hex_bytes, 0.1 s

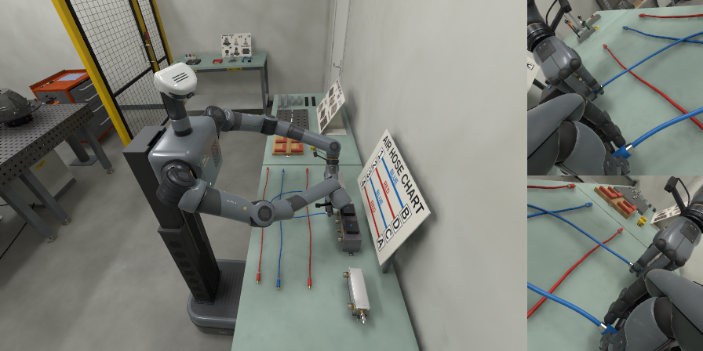R 244 952 840, 1 100 1, 7 -1 100, 11, tips 18 31 124, 25 59 125, 6 58 124, -14 43 56. L 265 952 999, -1 100 0, 13 1 99, 11, tips 17 -33 124, 25 -61 125, 6 -59 125, -14 -43 56. Base. Camera 1012, -5 64 77, 100 8 0

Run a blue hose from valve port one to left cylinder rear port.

800800800800800800DE48047EB805801811802800810802800800800800800800800800800DE18038168058017E48038007E5804800800800800800800
